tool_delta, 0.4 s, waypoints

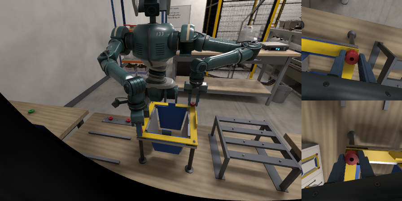R -62 410 436, 0 100 0, -7 0 100, 28. L 217 410 637, 0 100 0, 97 0 -26, 28. Base. Camera 613, -2 52 86, 100 4 0

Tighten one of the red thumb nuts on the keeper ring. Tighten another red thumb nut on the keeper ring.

R501500500500500596492 L501500500500500597493 B500500500
